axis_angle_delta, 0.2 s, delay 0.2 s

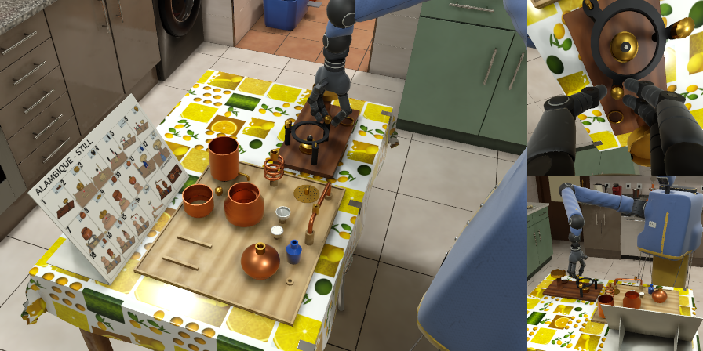R 744 -273 111, 0 0 -100, 100 6 0, 27, tips 0 -25 177, 15 24 178, -15 25 178. Base. Camera -27 792 1046, 52 -53 -67, -71 -71 0

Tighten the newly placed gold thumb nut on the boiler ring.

position: 0.1 -0.1 -0.1; rotation: 0.00 0.00 1.00 34.0; gripper: 2.7; index: 0.0 0.0 0.0; middle: 0.0 0.0 0.0
